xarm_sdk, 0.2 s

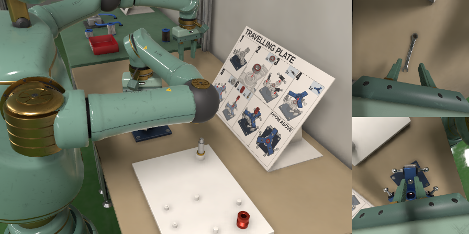R 364 33 85, 0 0 -100, -93 36 0, 21. L 646 329 94, 0 -1 -100, -99 -13 0, 44. Base. Camera 107 -796 640, 33 76 -56, 92 -40 0
right.set_servo_cartesian([364.3, 33.5, 85.1, -179.9, 0.1, -111.0])
right.set_gripper_position(165)
left.set_servo_cartesian([646.4, 328.7, 93.9, 179.8, -0.3, -82.5])
left.set_gripper_position(340)
base.move(0.0, 0.0, 0.0)

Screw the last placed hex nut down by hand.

right.set_servo_cartesian([363.6, 33.1, 85.6, -179.9, 0.1, -102.0])
left.set_servo_cartesian([646.3, 328.8, 93.9, 179.8, -0.3, -82.5])
base.move(0.0, -0.1, 0.0)
